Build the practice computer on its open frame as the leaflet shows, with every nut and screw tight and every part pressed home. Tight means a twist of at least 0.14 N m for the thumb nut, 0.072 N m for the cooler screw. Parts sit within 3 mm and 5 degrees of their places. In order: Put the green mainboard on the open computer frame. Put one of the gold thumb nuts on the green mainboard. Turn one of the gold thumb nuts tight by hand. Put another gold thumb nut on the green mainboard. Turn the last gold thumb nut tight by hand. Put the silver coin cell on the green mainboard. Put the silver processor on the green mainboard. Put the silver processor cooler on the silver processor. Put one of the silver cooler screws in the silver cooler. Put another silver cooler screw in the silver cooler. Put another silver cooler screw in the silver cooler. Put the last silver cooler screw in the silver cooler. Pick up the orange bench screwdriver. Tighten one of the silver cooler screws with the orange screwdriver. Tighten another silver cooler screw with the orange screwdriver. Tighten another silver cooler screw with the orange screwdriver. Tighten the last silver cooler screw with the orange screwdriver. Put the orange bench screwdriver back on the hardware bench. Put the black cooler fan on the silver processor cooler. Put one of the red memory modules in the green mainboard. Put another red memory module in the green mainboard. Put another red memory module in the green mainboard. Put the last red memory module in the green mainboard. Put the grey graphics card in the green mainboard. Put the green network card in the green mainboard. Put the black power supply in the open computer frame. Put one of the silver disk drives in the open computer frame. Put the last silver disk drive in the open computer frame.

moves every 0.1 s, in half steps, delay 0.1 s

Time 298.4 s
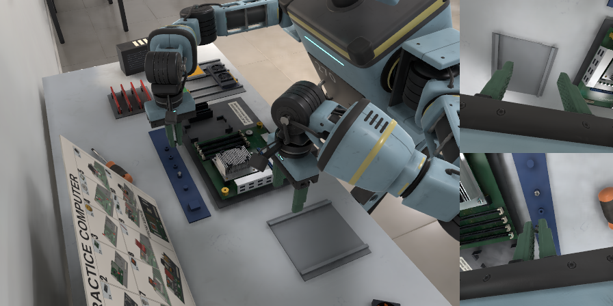C542 R460661436500600500408500461008e471616512 L521650380500600500460500592067e586615342

R569494482
R571498483
R570496484
R569496486
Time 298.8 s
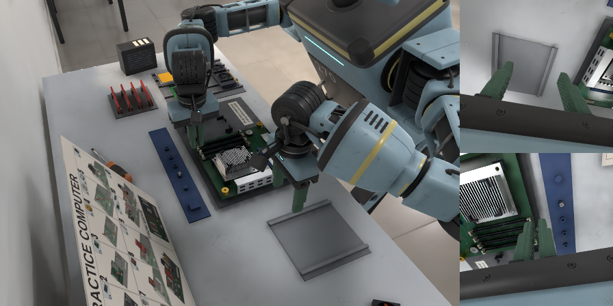C542 R475660432500600500408500460008e472616508 L521650380500600500460500592067e586615342

R569498486
R570498484
R570498484
R571498485
